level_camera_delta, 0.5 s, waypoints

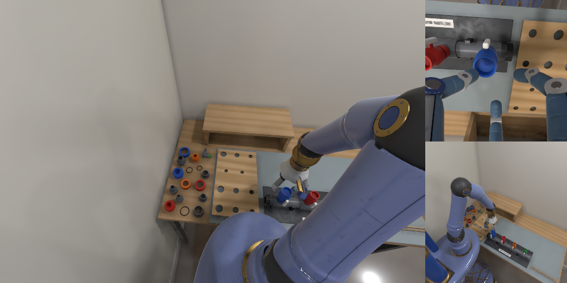R 273 651 307, 1 100 2, -84 -1 54, 56, tips 0 -36 147, 31 18 147, -31 18 147. Base. Camera 843, 0 79 62, 100 0 0

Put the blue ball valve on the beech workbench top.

R517522486499506500499t500500500i500500500m500500500 B500500500
